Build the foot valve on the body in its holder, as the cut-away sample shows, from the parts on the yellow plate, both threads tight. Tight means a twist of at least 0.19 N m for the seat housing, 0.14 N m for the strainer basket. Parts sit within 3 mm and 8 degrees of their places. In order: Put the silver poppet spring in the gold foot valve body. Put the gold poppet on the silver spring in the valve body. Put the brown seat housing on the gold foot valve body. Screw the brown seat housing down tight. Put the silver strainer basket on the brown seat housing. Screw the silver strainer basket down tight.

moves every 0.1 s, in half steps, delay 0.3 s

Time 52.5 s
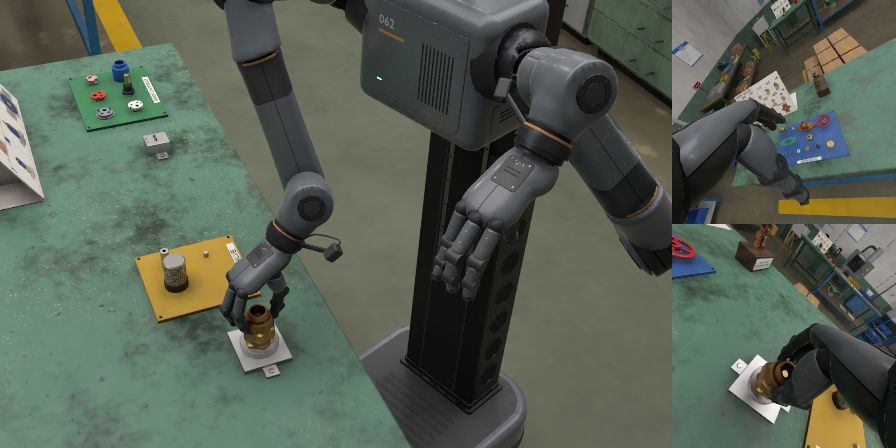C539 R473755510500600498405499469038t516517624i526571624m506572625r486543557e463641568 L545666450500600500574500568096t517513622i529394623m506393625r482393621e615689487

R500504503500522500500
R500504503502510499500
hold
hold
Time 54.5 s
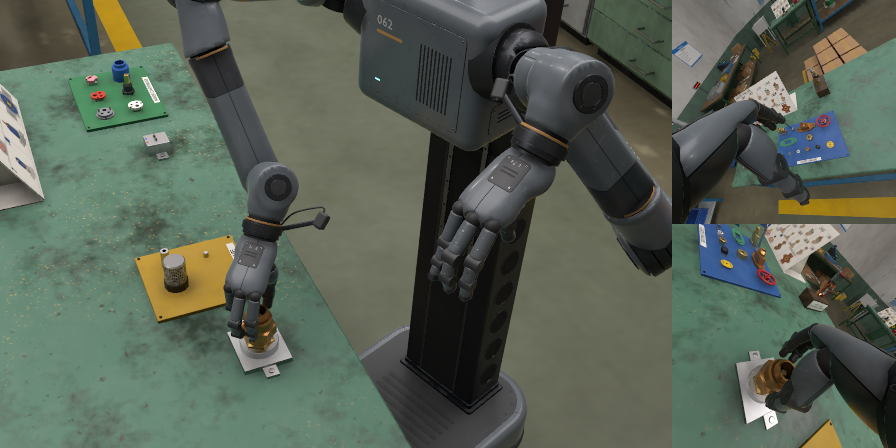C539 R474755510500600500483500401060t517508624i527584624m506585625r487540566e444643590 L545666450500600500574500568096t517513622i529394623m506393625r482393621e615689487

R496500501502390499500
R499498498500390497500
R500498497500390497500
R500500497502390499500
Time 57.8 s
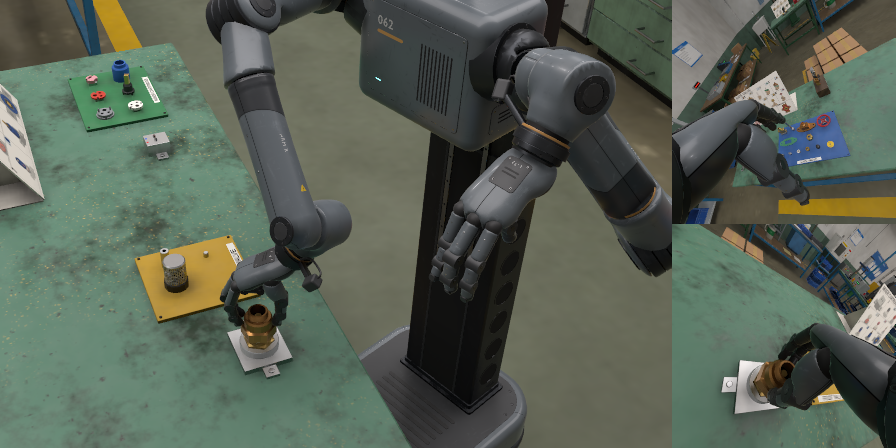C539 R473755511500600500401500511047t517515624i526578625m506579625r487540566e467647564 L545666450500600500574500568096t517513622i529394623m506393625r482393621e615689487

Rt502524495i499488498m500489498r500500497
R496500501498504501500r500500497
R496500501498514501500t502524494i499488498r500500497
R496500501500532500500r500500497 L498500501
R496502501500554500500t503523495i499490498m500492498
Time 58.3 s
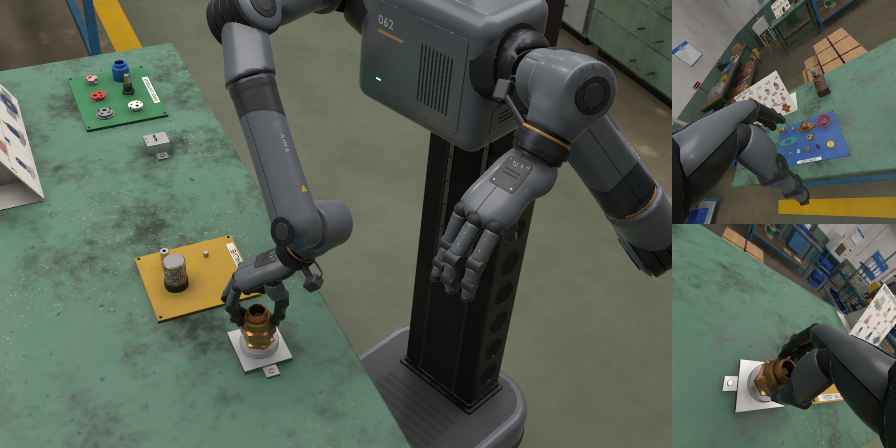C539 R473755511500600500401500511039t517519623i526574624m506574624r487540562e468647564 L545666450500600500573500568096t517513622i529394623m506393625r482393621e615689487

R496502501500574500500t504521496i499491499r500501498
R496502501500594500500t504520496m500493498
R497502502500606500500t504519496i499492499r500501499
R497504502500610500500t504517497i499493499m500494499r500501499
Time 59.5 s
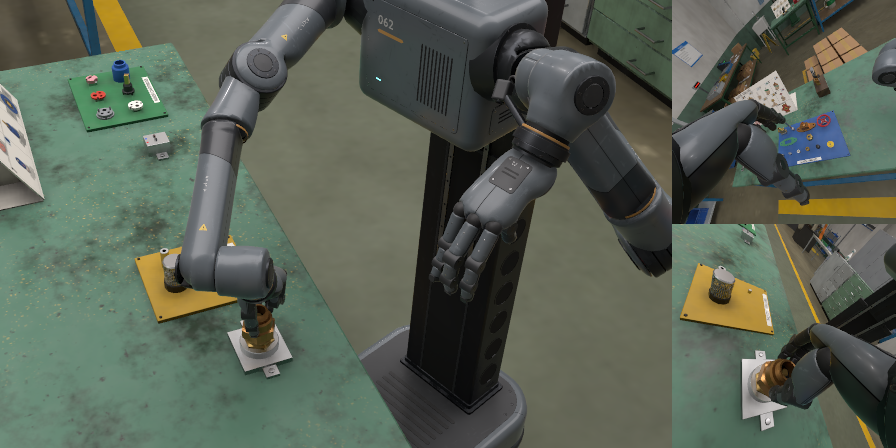C539 R473756511499600500540500592039t516518624i526574625m506574624r486543556e467676566 L545667450500600500574500568096t517513622i529394623m506393625r482393621e615689487

R498502504499610498500
R500504503499612498500t504516497i499492499m500494499
R500504503499612498500t504518496m500493498e433488595
R500504503500612500500i499491498
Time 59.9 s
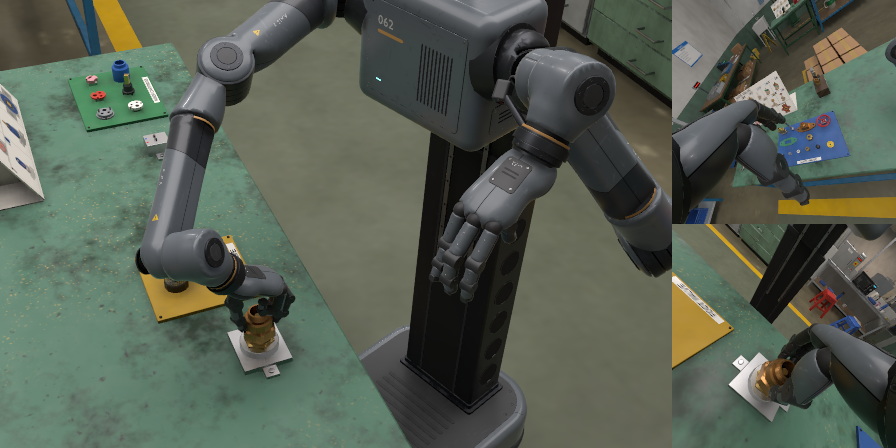C539 R473756511499600500594501535039t516519624i526575625m506575624r486543556e451677581 L545667450500600500574500568096t517513622i529394623m506393625r482393621e615689487

R500504503500610500500
R500504503499610498500t502518496
R500502503499600498500t502520495i499490498m500492498
R501502502499584498500t502521495i499489498m500491498
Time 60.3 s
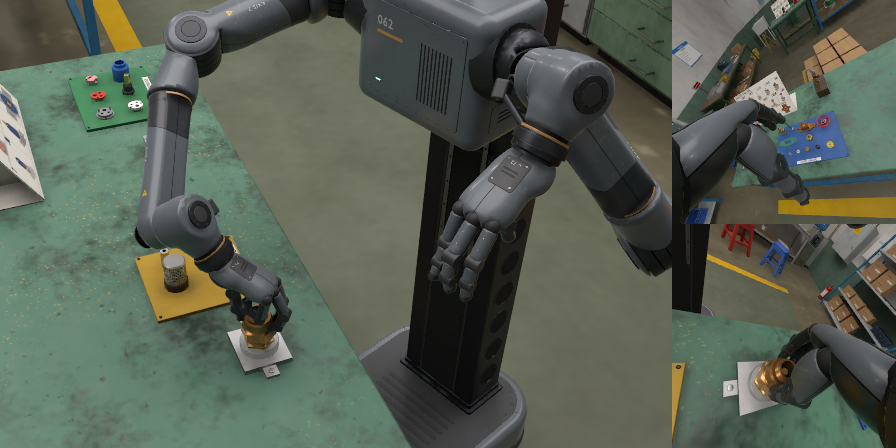C539 R473756511499600501590501456039t518519623i526575625m506574624r486543556e439672599 L545666450500600500574500568096t517513622i529394623m506393625r482393621e615689487

R504504499500572500500t503522495i499488498
R506504498502562499500
R503502500500546500500i499489498
R501502502500532500500t504521495i499490498m500492498e561424431
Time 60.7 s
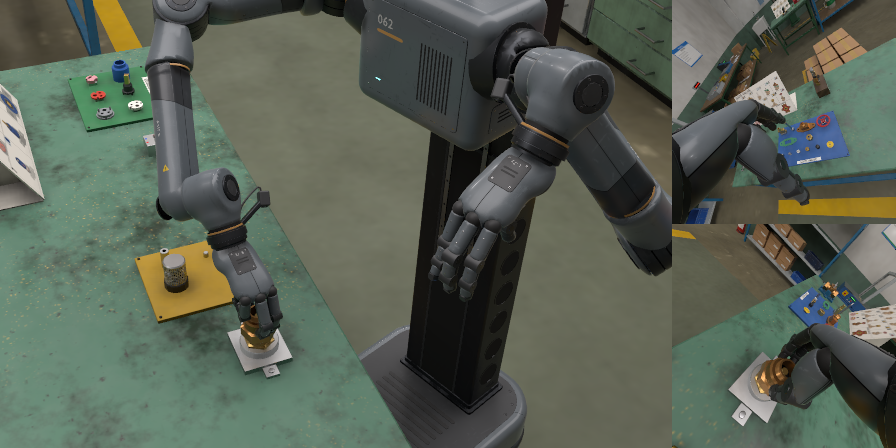C539 R473756511500600500542500409038t517520623i526575624m506575624r486543556e439654598 L545666450500600500574500568096t517513622i529394623m506393625r482393621e615689487

R500502500500528500500
R500502500500526500500t504519496i499491499m500493498
R499502498502526499500
R504500495500526500500e517490486
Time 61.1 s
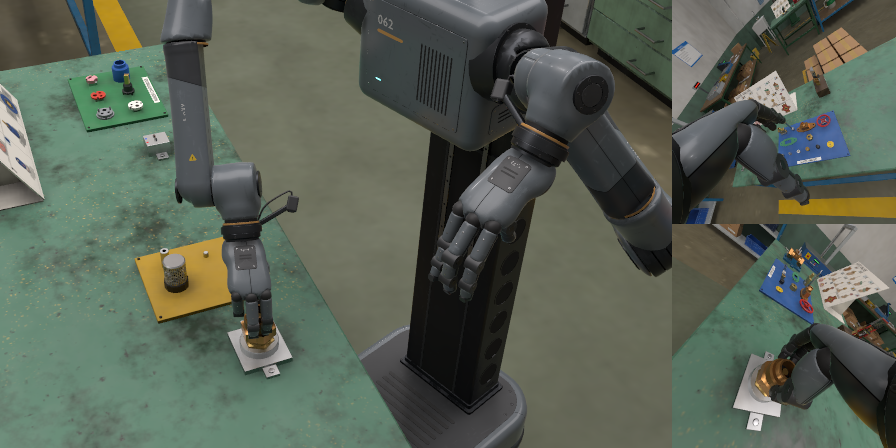C539 R473756511501600500508499400038t516519623i526574624m506574624r486543556e451636582 L545667450500600500574500568096t517513622i529394623m506393625r482393621e615689487

R502502499500526503500t502518496e498500501
R498502501501532502500e509498491
R502502499500554500500i499492499m500494499e541484468
R500502497500580500500
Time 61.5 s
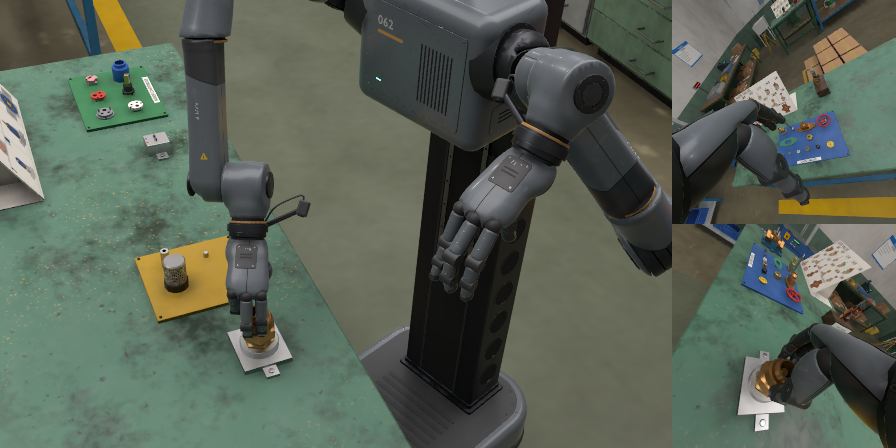C539 R474756511501600499491500400039t517519623i526574625m506574624r486543556e456633578 L545666450500600500574500568096t517513622i529394623m506393625r482393621e615689487

R500502497501592502500t503518497e582482443
R499502496500596503500e546506462
R498502497500598503500e498538484
R497502500500604500500t504517497m500495499e463574497
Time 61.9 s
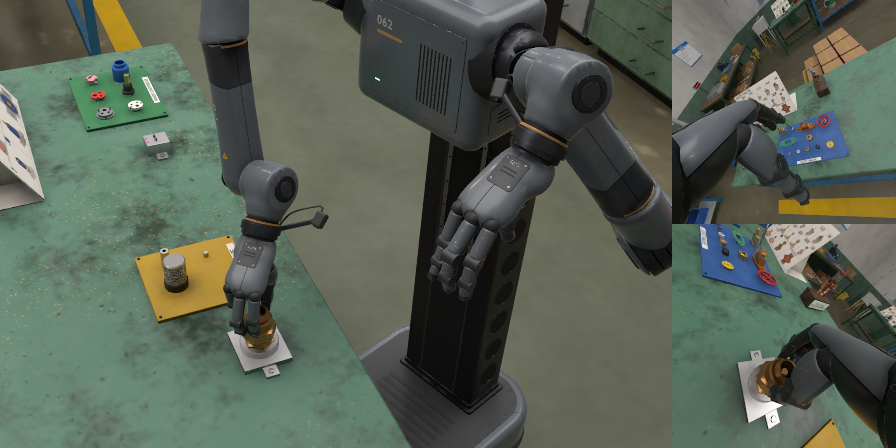C539 R473756511502600499448500414039t517519623i526575625m506574624r486543556e468629570 L545666450500600500574500568096t517513622i529394623m506393625r482393621e615689487

R497502500502600499500t504516497i499494499m500496499e454592504
R497502500503582500500
R499502498503560500500t503515498m500497499
R500502500501538502500t502516497 L502500499
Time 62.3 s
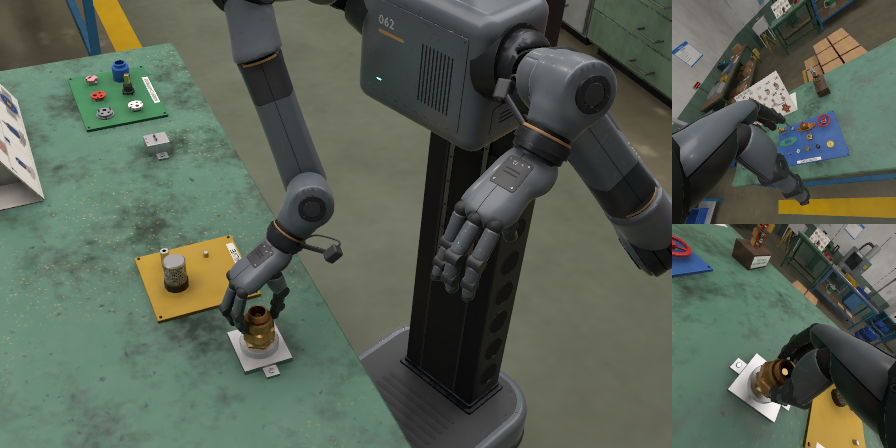C539 R473756511500600498404500471039t517518624i526574625m506573624r486543556e463642568 L545666450500600500573500568096t517513622i529394623m506393625r482393621e615689487

R497502500500522500500t502517497 L498500501
hold
hold
R497502500
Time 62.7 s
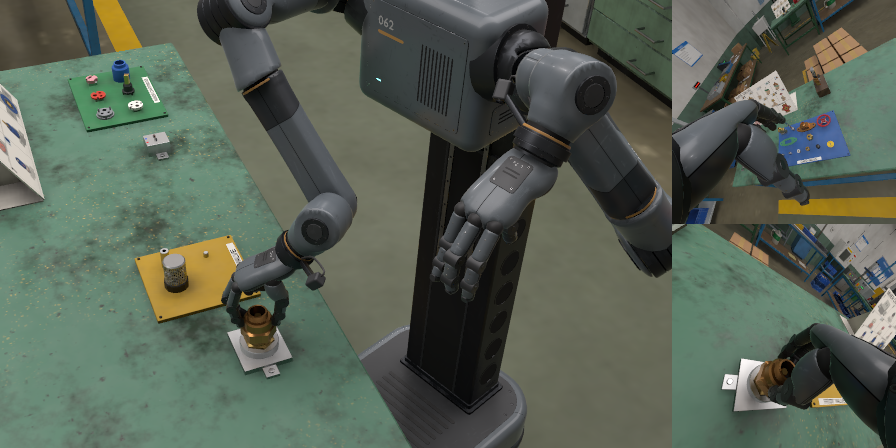C539 R473756511499600500400500510039t517518624i526574625m506573624r486543556e464647567 L546666449500600500573500568096t517513622i529394623m506393625r482393621e615689487

hold
Rt501510498i500496499m500498499
R496500501500498500500t500501500i500499500m500499500
R494500499500494500500t500499500i500501500m500501500
R496500498500488500500t500499500i500502500m500502500 L500500500
R499500498499478498500t500499500i500503500m500503500
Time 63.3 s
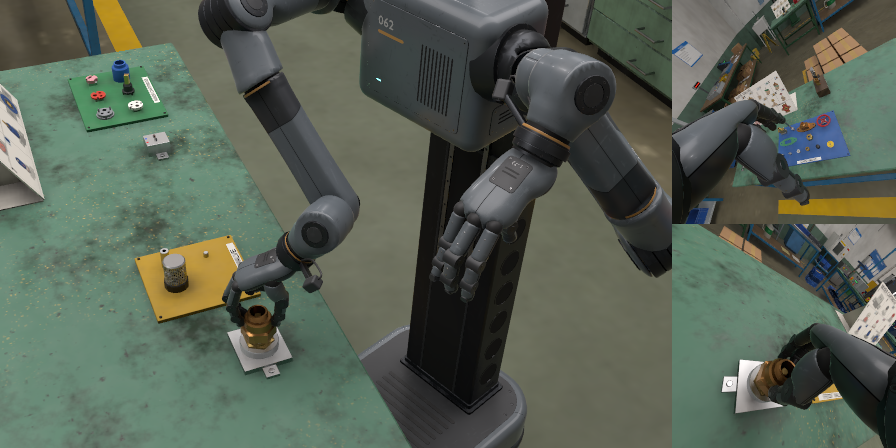C539 R473756511500600500401500512040t517518623i526574625m506573624r486543556e464648566 L545666450500600500573500568096t517513622i529394623m506393625r482393621e615689487

R499500498499460498500t500499500i500503500m500503500
R499500498499438498500t500494500i501508500m500508500r500499503
R500502500500412500500t500493500i501508500m500508501r500498506e446494549
R502500499500396500500r500498508e429508566
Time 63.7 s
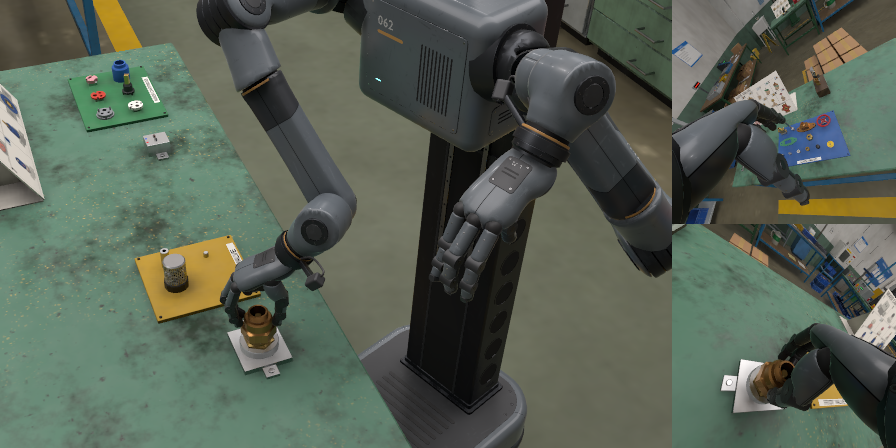C539 R472756511500600500400500499046t517514624i526577625m506576624r486543556e462646568 L545667449500600500574500568096t517513622i529394623m506393625r482393621e615689487

R501500502499390498500t500499500i500502500m500503500r500499506
R501500502499386498500r500500504e439502576
R504500502500386497500r500500502
R503500500500388497500
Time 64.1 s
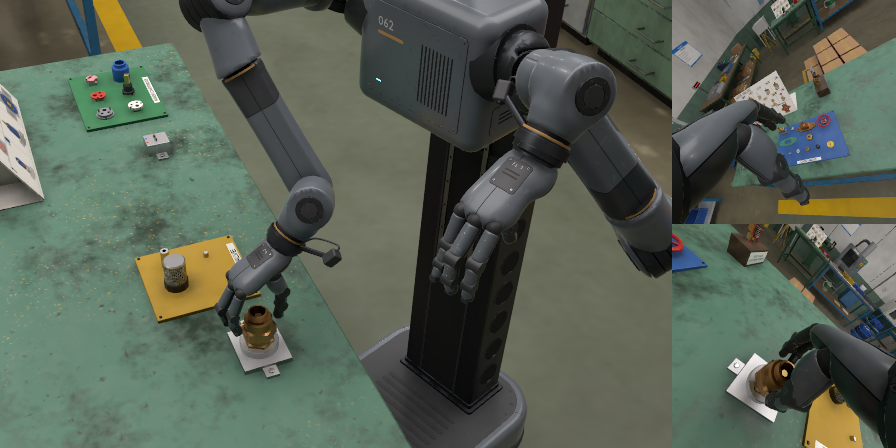C539 R472756510499600500421499439060t517507624i527585625m506584625r487540563e451644579 L545666450500600500574500568096t517513622i529394623m506393625r482393621e615689487

R503500500499388498500r500500501
R501500502499386498500
R500500503499386498500
R498500504500388497500e492544506
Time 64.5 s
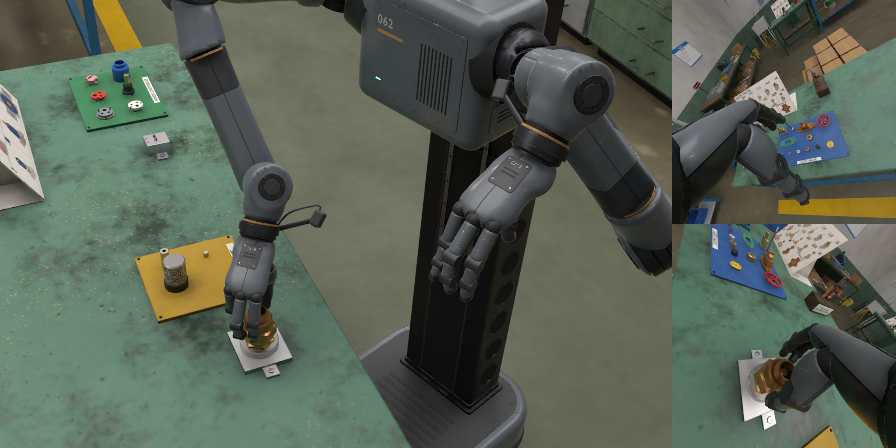C539 R473756510499600500500500400060t517508624i527585625m506585624r487540566e442646592 L545667450500600500574500568096t517513622i529394623m506393625r482393621e615689487

R497498502500388497500
R497500502502388499500
R500500500502388499500
R501500502502388499500
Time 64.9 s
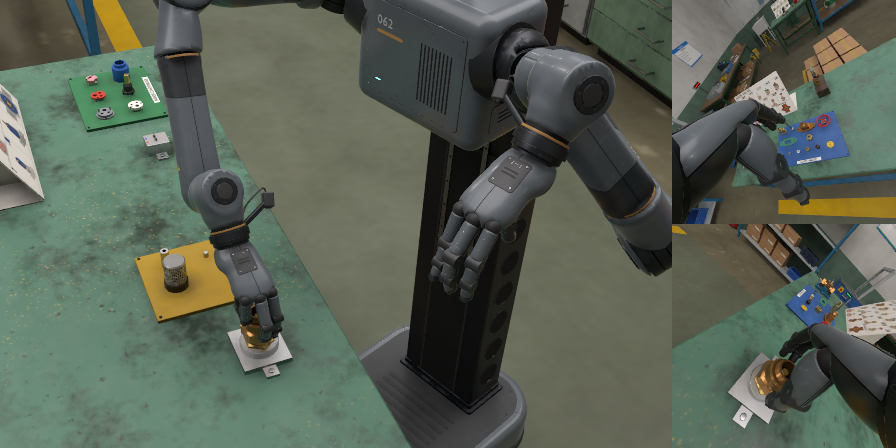C539 R473756511500600500566500425060t517508624i527585625m506585624r487541567e441654593 L545667450500600500574500568096t517513622i529394623m506393625r482393621e615689487

R501498502502388499500
R501498502500388500500
R500498500500388500500
R502498499501388502500e576546438
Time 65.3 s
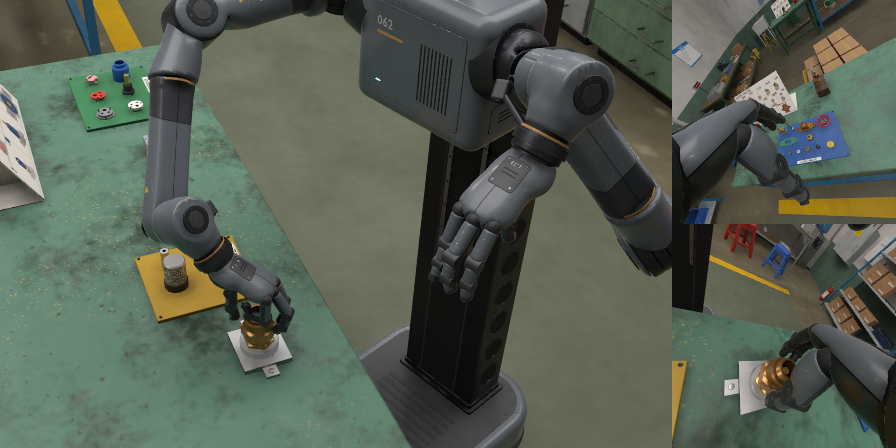C539 R473756511500600500600500497060t517508624i527585625m506585624r487541567e450662579 L545667450500600500574500568096t517513622i529394623m506393625r482393621e615689487

R503498500503388500500
R500498503503388500500
R498498501501388502500
R500498503501388502500
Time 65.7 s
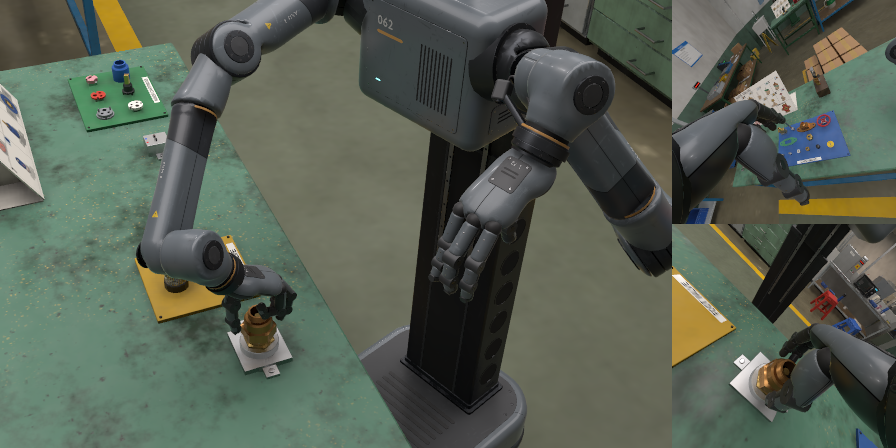C539 R473756511500600499571501571060t517508624i527585625m506585624r487541567e465670566 L545667450500600500574500568096t517513622i529394623m506393625r482393621e615689487

R500500503501388502500e520464483
R498500501501388502500
R499498498501388502500e496452498
R500498500501388502500
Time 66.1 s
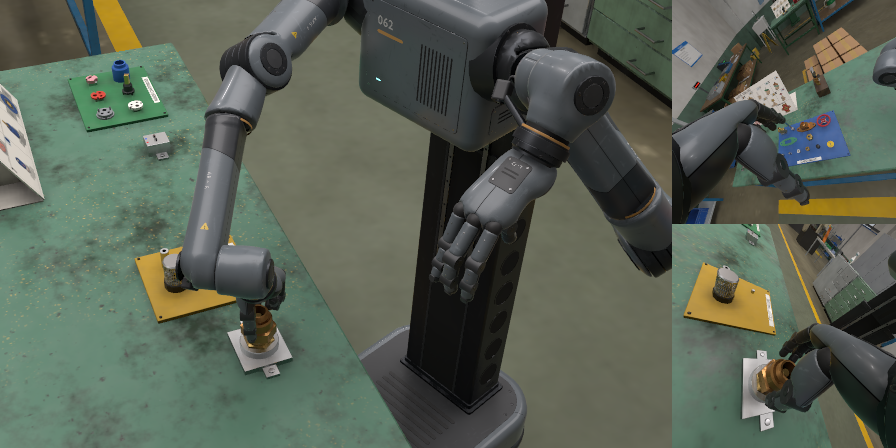C539 R473756511500600500496500600060t517508624i527585625m506585624r487541567e473665560 L545667449500600500574500568096t517513622i529394623m506393625r482393621e615689487

R500498500500390500500e483446510
R500498500500400500500e477450516
R500498500500418500500
R501500502501442502500e482480513
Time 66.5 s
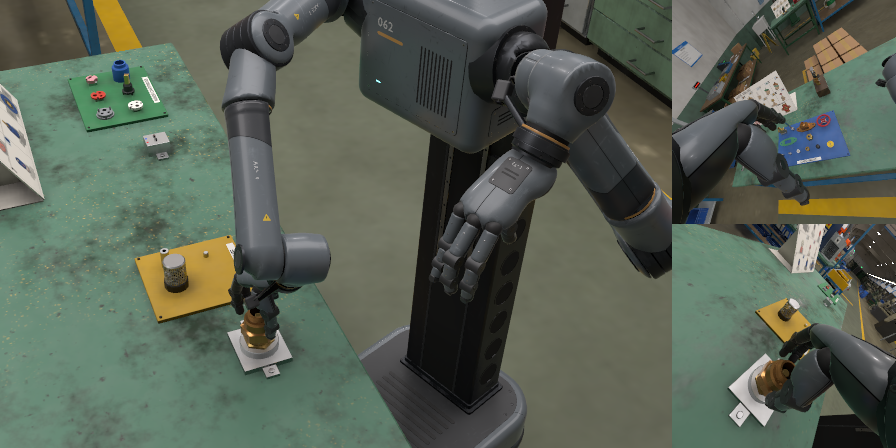C539 R472756511500600499418500557060t517508624i527585625m506585624r487541567e471653561 L545666449500600500574500568096t517513622i529394623m506393625r482393621e615689486

R500500500501464502500
R500502500500482500500e487498509
hold
L500498500
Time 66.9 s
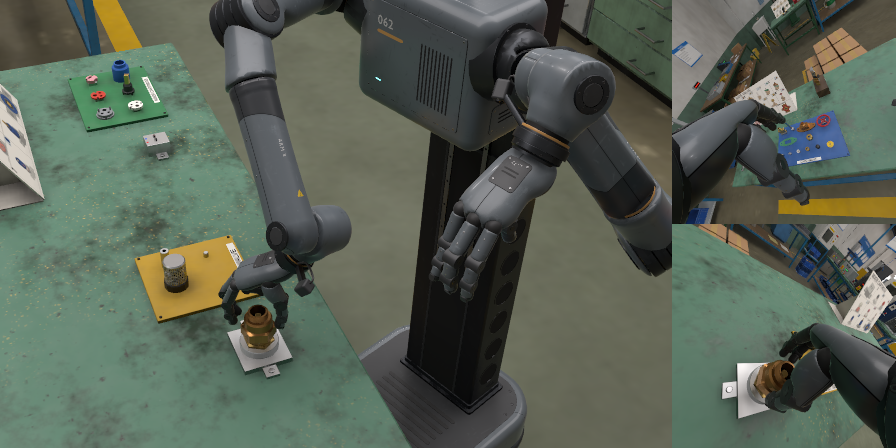C539 R473756511500600500401500515060t517508624i527585625m506585624r487541567e467648564 L545666450500600500574500568096t517513622i529394623m506393625r482393621e615689487

hold
R500500500500500500500
Rt500505500i500495500m500495500
Rt500510500i499490500m500490500
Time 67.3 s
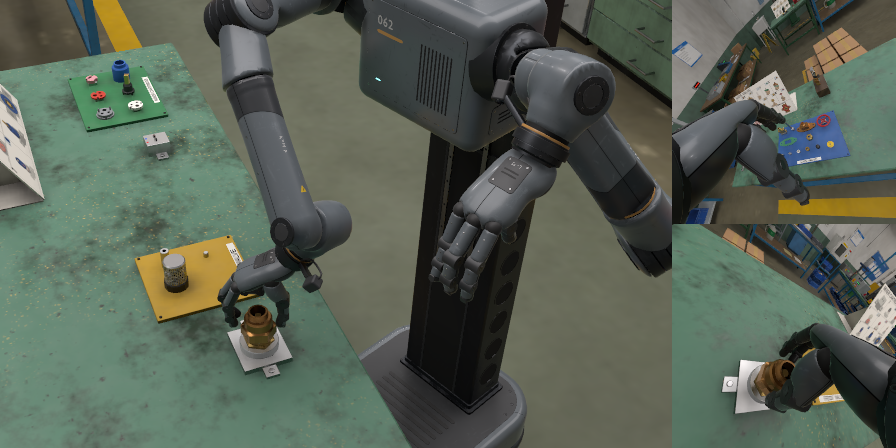C539 R473756511500600500401500510060t517508624i527585625m506585624r487541567e467648565 L545666450500600500574500568096t517513622i529394623m506393625r482393621e615689487

Rt500507500i499493500m500492500
Rt500506500i500498500m500498500r500500499
Rt500514498i500495499m500495499r500500497
Rt501523495i499490498m500491497
